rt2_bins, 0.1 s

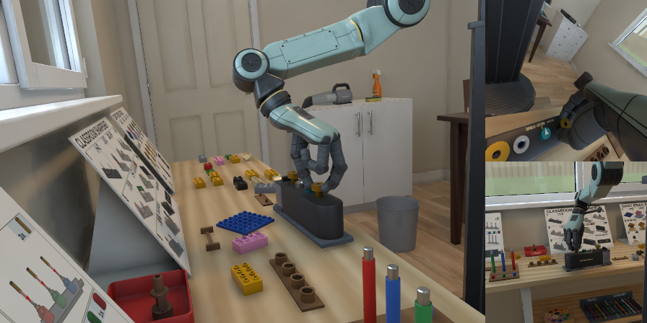R 506 -53 111, 0 0 -100, -52 85 0, 18, tips 20 39 148, 30 76 149, 8 77 150, -13 49 74. Base. Camera 955 542 325, -42 -88 -21, -89 45 -9

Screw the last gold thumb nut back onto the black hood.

0 128 128 128 128 128 120 247 128 129 127 128 127 128 128 128 128 128 128 127 128 128 128
